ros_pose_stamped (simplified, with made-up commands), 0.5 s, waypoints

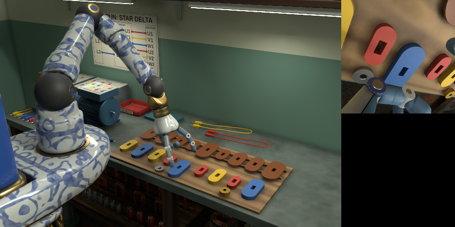R 370 -190 54, 0 -31 -95, 1 -95 31, 104, tips 0 27 99, 66 38 147, -66 38 147. Base. Camera -528 -857 693, 73 55 -39, 59 -81 -3
pose: {position: {x: 0.3697, y: -0.1903, z: 0.0536}, orientation: {x: 0.988, y: 0.004, z: 0.000, w: 0.157}}
gripper: {position: 0.1038}
thumb: {thumb_x: 0.0000, thumb_y: 0.0273, thumb_z: 0.0986}
index: {index_x: 0.0662, index_y: 0.0378, index_z: 0.1470}
middle: {middle_x: -0.0662, middle_y: 0.0378, middle_z: 0.1470}
base: {forward: 0.0000, left: 0.0000, turn_left: 0.000}

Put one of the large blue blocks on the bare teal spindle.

pose: {position: {x: 0.3530, y: -0.1849, z: 0.0448}, orientation: {x: 0.988, y: 0.009, z: 0.004, w: 0.156}}
gripper: {position: 0.1046}
thumb: {thumb_x: 0.0000, thumb_y: 0.0283, thumb_z: 0.1008}
index: {index_x: 0.0663, index_y: 0.0378, index_z: 0.1469}
middle: {middle_x: -0.0663, middle_y: 0.0378, middle_z: 0.1469}
base: {forward: 0.0002, left: 0.0002, turn_left: 0.000}
